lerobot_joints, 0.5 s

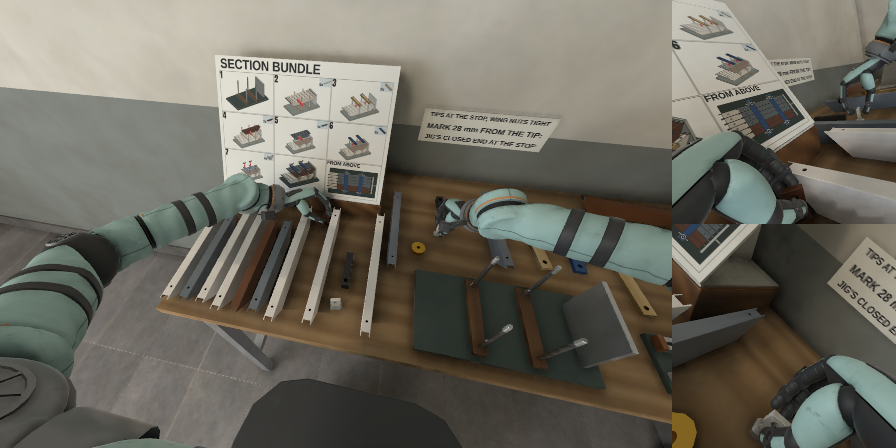R joints 68 54 -78 99 56 -57 89, 558 -144 32, 2 14 -99, 99 12 3, 16, tips 12 25 105, 18 54 105, 4 53 105. L joints 45 52 -52 80 138 -37 -26, 541 141 33, -11 -63 -77, -80 51 -31, 10, tips 12 -28 104, 18 -50 105, 4 -51 105. Torso joints 266. Base. Head 12 46. Camera 124 16 547, 60 14 -78, 20 -98 -2
{"right_j1.pos": 68.5, "right_j2.pos": 54.1, "right_j3.pos": -77.8, "right_j4.pos": 98.5, "right_j5.pos": 55.9, "right_j6.pos": -56.7, "right_j7.pos": 88.7, "right_grip.pos": 20, "right_thumb_x.pos": 12.3, "right_thumb_y.pos": 25.1, "right_thumb_z.pos": 104.6, "right_index_x.pos": 17.8, "right_index_y.pos": 54.2, "right_index_z.pos": 105.1, "right_middle_x.pos": 3.8, "right_middle_y.pos": 53.4, "right_middle_z.pos": 104.9, "left_j1.pos": 45.4, "left_j2.pos": 51.9, "left_j3.pos": -52.3, "left_j4.pos": 80.1, "left_j5.pos": 137.8, "left_j6.pos": -36.9, "left_j7.pos": -25.8, "left_grip.pos": 12, "left_thumb_x.pos": 12.4, "left_thumb_y.pos": -28.3, "left_thumb_z.pos": 104.3, "left_index_x.pos": 17.7, "left_index_y.pos": -50.2, "left_index_z.pos": 104.9, "left_middle_x.pos": 3.8, "left_middle_y.pos": -50.9, "left_middle_z.pos": 105.2, "t1.pos": 266.4, "forward.pos": 0.0, "left.pos": 0.0, "turn_left.pos": 0.0, "pan.pos": 11.5, "tilt.pos": 45.9}

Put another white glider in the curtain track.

{"right_j1.pos": 68.5, "right_j2.pos": 54.1, "right_j3.pos": -77.8, "right_j4.pos": 98.5, "right_j5.pos": 55.9, "right_j6.pos": -56.7, "right_j7.pos": 88.7, "right_grip.pos": 13, "right_thumb_x.pos": 12.4, "right_thumb_y.pos": 30.1, "right_thumb_z.pos": 104.6, "right_index_x.pos": 17.8, "right_index_y.pos": 50.2, "right_index_z.pos": 105.1, "right_middle_x.pos": 3.8, "right_middle_y.pos": 49.4, "right_middle_z.pos": 104.9, "left_j1.pos": 45.2, "left_j2.pos": 52.0, "left_j3.pos": -52.4, "left_j4.pos": 80.5, "left_j5.pos": 137.6, "left_j6.pos": -36.6, "left_j7.pos": -25.8, "left_grip.pos": 5, "left_thumb_x.pos": 12.4, "left_thumb_y.pos": -33.3, "left_thumb_z.pos": 104.3, "left_index_x.pos": 17.7, "left_index_y.pos": -47.2, "left_index_z.pos": 104.9, "left_middle_x.pos": 3.8, "left_middle_y.pos": -45.9, "left_middle_z.pos": 105.1, "t1.pos": 266.4, "forward.pos": 0.1, "left.pos": 0.2, "turn_left.pos": 0.0, "pan.pos": 11.7, "tilt.pos": 45.8}
